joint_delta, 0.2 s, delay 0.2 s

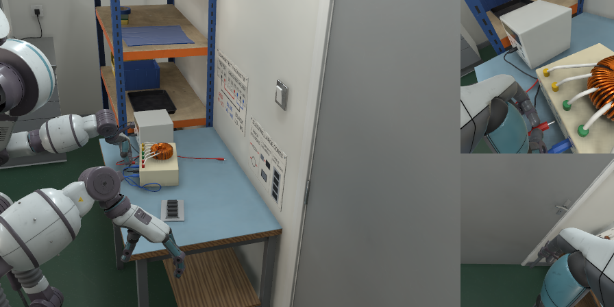R joints 62 55 -50 123 45 -86 55, 631 -221 1103, 0 0 -100, 100 0 0, 119, tips 21 -14 152, 30 130 154, 6 130 154. L joints -28 12 47 129 13 -89 88, 180 634 838, 32 -12 -94, 34 -91 23, 0, tips 25 -41 134, 28 -67 136, 8 -56 79. Torso joints 555. Base. Camera 1031 -1162 1974, -19 86 -48, 97 24 4

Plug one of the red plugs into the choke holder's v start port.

Rt500500500i500500500m500500500 L508505496496497495501500t501493497i501507496m500500500 B500500500
